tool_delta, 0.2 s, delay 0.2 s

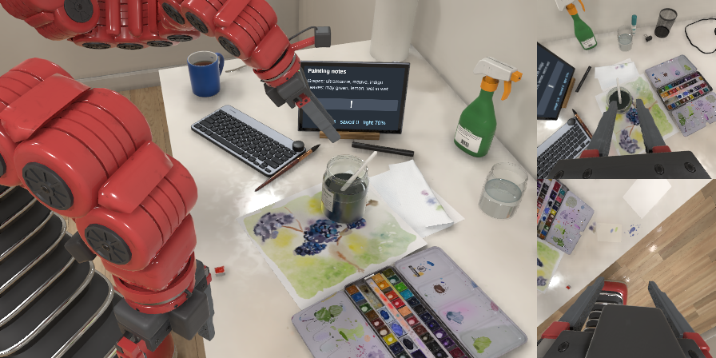R -106 520 281, 0 100 0, -52 0 -85, 80. L 92 544 718, 57 82 4, 13 -3 -99, 34. Camera 1528, -2 68 74, 100 2 0

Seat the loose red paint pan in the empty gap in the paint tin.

R500500500500500500500 L371547511503498494500
